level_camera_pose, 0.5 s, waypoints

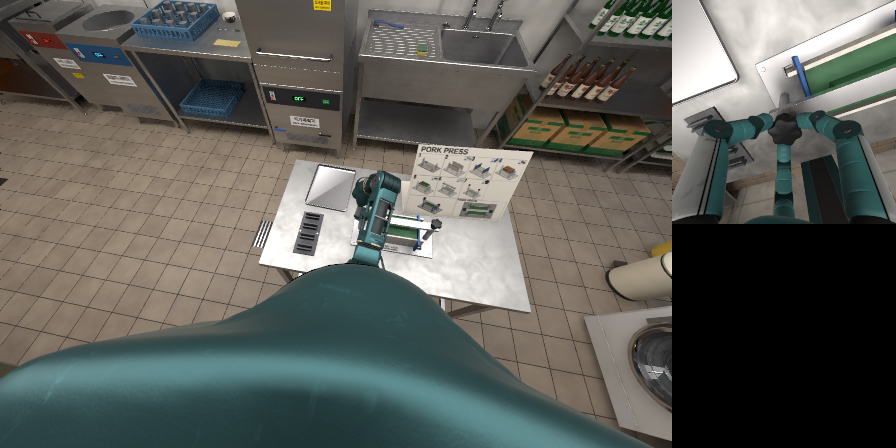R 104 721 452, 0 100 0, 46 0 -89, 34, tips 0 -24 152, 22 13 152, -23 13 152. Base. Camera 865, 0 88 48, 100 0 0
R526680363500600500546500411034t500500500i500500500m500500500 B500500500

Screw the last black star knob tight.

R526680363500600500502500400019t500509496i487493494m514492494
